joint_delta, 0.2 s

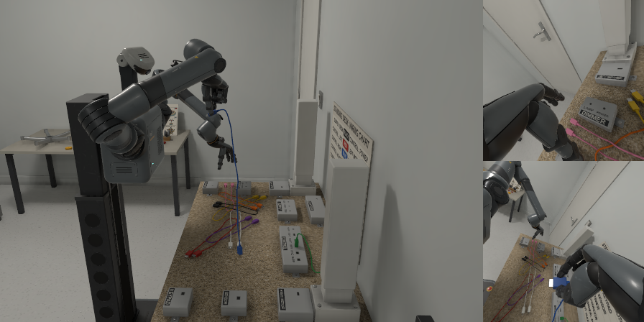R joints 139 102 -104 114 -38 75 156, 366 -140 539, -2 4 -100, 42 91 3, 4, tips 14 32 122, 25 59 125, 6 45 63, -14 43 57. L joints 59 122 -85 138 -132 58 -69, 370 412 147, 10 -6 -99, -56 -83 0, 96, tips 17 13 122, 29 -106 123, 6 -107 125, -18 -107 121. Torso joints 648. Base. Camera 497 -1399 808, -3 94 -34, 100 3 0

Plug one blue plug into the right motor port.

R504556511511459535548496t510532486i497468482m500500500r500500500 L500499500500500501500500 B500500500
